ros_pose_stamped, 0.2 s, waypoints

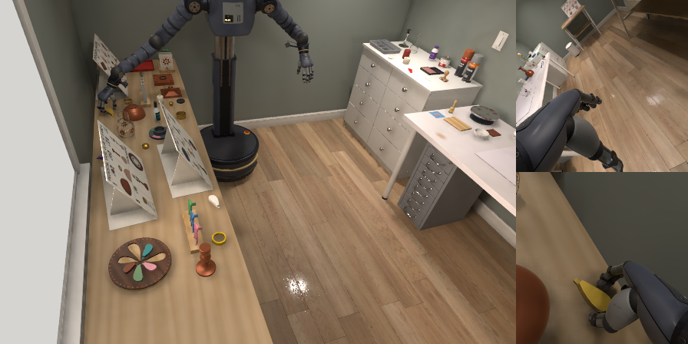R 267 -775 780, 0 0 -100, 53 -85 0, 46, tips 14 16 124, 24 77 125, 7 77 125, -10 40 66, -21 39 59. L 387 381 972, 0 0 -100, -100 0 0, 96, tips 15 12 123, 21 -106 124, 4 -106 125, -13 -107 122, -28 -104 102. Base. Camera 2204 -516 1890, -71 26 -65, 28 96 7
right_pose: {position: {x: 0.2667, y: -0.7753, z: 0.7799}, orientation: {x: -0.961, y: -0.277, z: -0.001, w: 0.002}}
right_gripper: {position: 0.0462}
right_thumb: {thumb_x: 0.0144, thumb_y: 0.0160, thumb_z: 0.1244}
right_index: {index_x: 0.0239, index_y: 0.0773, index_z: 0.1255}
right_middle: {middle_x: 0.0067, middle_y: 0.0771, middle_z: 0.1251}
right_ring: {ring_x: -0.0101, ring_y: 0.0399, ring_z: 0.0657}
right_little: {little_x: -0.0211, little_y: 0.0391, little_z: 0.0594}
left_pose: {position: {x: 0.3867, y: 0.3805, z: 0.9724}, orientation: {x: -0.707, y: 0.707, z: 0.000, w: 0.000}}
left_gripper: {position: 0.0960}
left_thumb: {thumb_x: 0.0150, thumb_y: 0.0120, thumb_z: 0.1231}
left_index: {index_x: 0.0211, index_y: -0.1057, index_z: 0.1242}
left_middle: {middle_x: 0.0040, middle_y: -0.1062, middle_z: 0.1253}
left_ring: {ring_x: -0.0126, ring_y: -0.1069, ring_z: 0.1215}
left_little: {little_x: -0.0282, little_y: -0.1044, little_z: 0.1022}
base: {forward: 0.0000, left: 0.0000, turn_left: 0.000}

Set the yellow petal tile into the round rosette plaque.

right_pose: {position: {x: 0.2660, y: -0.7750, z: 0.7778}, orientation: {x: -0.961, y: -0.277, z: -0.001, w: 0.002}}
right_thumb: {thumb_x: 0.0146, thumb_y: 0.0160, thumb_z: 0.1245}
right_index: {index_x: 0.0232, index_y: 0.0767, index_z: 0.1248}
right_ring: {ring_x: -0.0102, ring_y: 0.0399, ring_z: 0.0656}
right_little: {little_x: -0.0209, little_y: 0.0391, little_z: 0.0594}
left_pose: {position: {x: 0.3867, y: 0.3808, z: 0.9722}, orientation: {x: -0.707, y: 0.707, z: 0.000, w: 0.000}}
base: {forward: -0.0001, left: 0.0000, turn_left: 0.000}
